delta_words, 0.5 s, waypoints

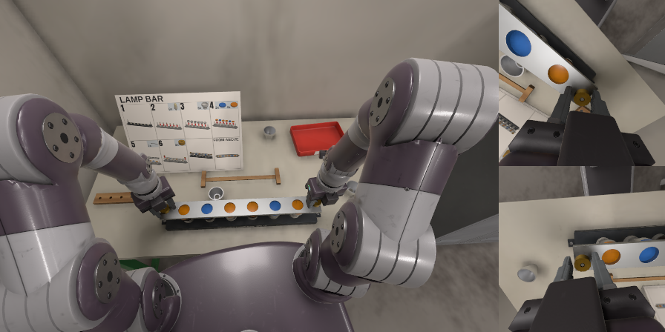R 211 631 289, 0 100 1, -99 1 -17, 38. L -260 633 268, 0 100 0, -83 0 -56, 38. Base. Camera 741, 0 83 56, 100 0 0

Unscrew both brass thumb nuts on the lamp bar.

R right 0 tipaway 0 close 38 L right 0 tipaway 0 close 38 B500500500
